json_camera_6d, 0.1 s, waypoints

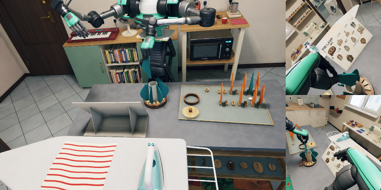R -364 -405 1230, 50 53 68, 45 52 -73, 96, tips 15 -12 123, 21 106 124, 4 106 125, -13 107 122, -28 104 102. L 24 -243 1272, 12 79 60, 48 -58 67, 0, tips 16 -39 125, 17 -54 126, 6 -45 67, -10 -42 58, -22 -40 53. Base. Camera 1764, -13 -76 -63
{"right": {"position": [-0.364, -0.405, 1.230], "rotation": [0.744, -0.668, -0.021, 0.446, 0.520, -0.728], "gripper": 0.096, "thumb": [0.015, -0.012, 0.123], "index": [0.021, 0.106, 0.124], "middle": [0.004, 0.106, 0.125], "ring": [-0.013, 0.107, 0.122], "little": [-0.028, 0.104, 0.102]}, "left": {"position": [0.024, -0.243, 1.272], "rotation": [-0.872, -0.207, 0.444, 0.476, -0.575, 0.665], "gripper": 0.000, "thumb": [0.016, -0.039, 0.125], "index": [0.017, -0.054, 0.126], "middle": [0.006, -0.045, 0.067], "ring": [-0.010, -0.042, 0.058], "little": [-0.022, -0.040, 0.053]}, "base": [0.000, 0.000, 0.000]}

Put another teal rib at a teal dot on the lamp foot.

{"right": {"position": [-0.364, -0.405, 1.230], "rotation": [0.752, -0.659, -0.025, 0.436, 0.524, -0.732], "gripper": 0.096, "thumb": [0.015, -0.012, 0.123], "index": [0.021, 0.106, 0.124], "middle": [0.004, 0.106, 0.125], "ring": [-0.013, 0.107, 0.122], "little": [-0.028, 0.104, 0.102]}, "left": {"position": [-0.003, -0.245, 1.280], "rotation": [-0.833, -0.256, 0.490, 0.542, -0.553, 0.633], "gripper": 0.001, "thumb": [0.017, -0.044, 0.123], "index": [0.017, -0.049, 0.124], "middle": [0.006, -0.045, 0.067], "ring": [-0.010, -0.041, 0.060], "little": [-0.021, -0.040, 0.053]}, "base": [0.000, 0.000, -0.001]}
